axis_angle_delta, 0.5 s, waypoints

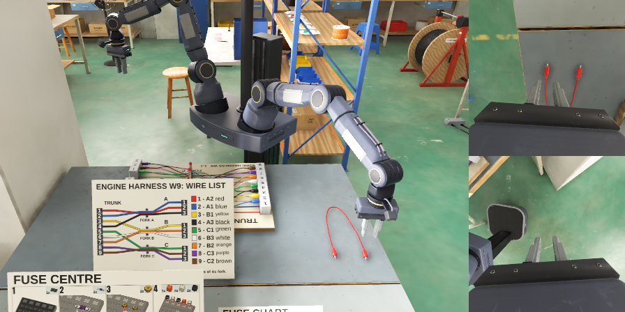R 304 -503 331, 0 0 -100, 26 -97 0, 23. L 265 785 96, 0 0 -100, 62 -78 0, 23. Base. Camera 1146 1046 878, -62 -59 -52, -69 72 0

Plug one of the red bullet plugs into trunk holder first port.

right position: 0.0 0.0 0.0
left position: 0.3 -0.1 -8.3; rotation: -0.07 0.10 -0.99 0.5
base: 0.0 0.0 0.0
